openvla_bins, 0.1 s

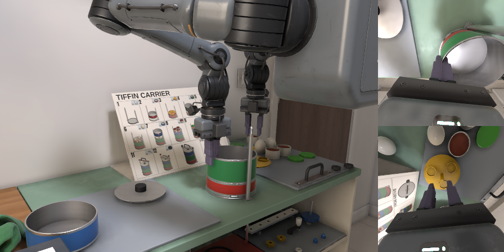R 233 20 1212, -1 97 23, 92 10 -38, 30. L 65 97 955, -1 97 23, 88 -10 46, 4. Base. Camera 414, 1 -97 -23

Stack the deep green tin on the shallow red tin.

128 128 128 128 128 128 82 128 128 128 128 128 128 59 128 128 128
